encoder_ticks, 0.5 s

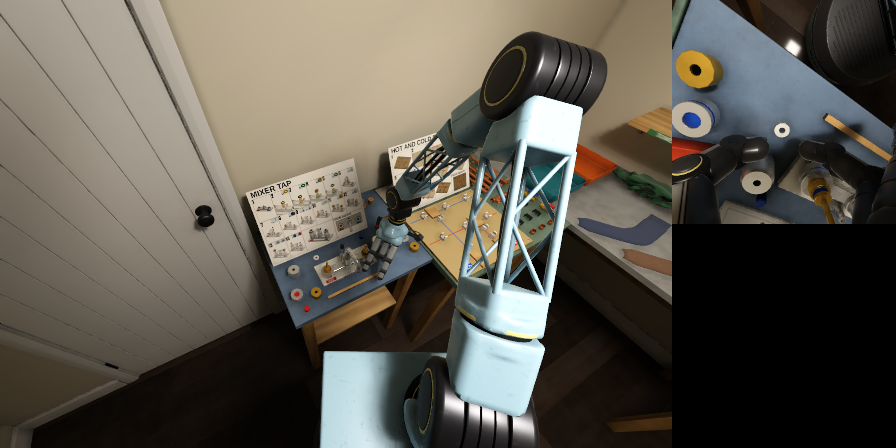R joints 15 44 18 119 -27 24 -124, 599 17 37, -6 4 -100, -85 52 7, 32, tips 0 -29 158, 30 124 157, 0 27 160, -30 124 157. Torso joints 580. Base. Camera 17 205 906, 64 1 -77, 1 -100 0
2217,2553,2257,3402,1745,2323,632,32,0,-29,158,30,124,157,0,27,160,-30,124,157,580,0,0,2048

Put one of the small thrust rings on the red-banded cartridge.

2212,2555,2251,3404,1742,2312,639,32,0,-29,158,30,124,157,0,27,160,-30,125,157,580,0,0,2048
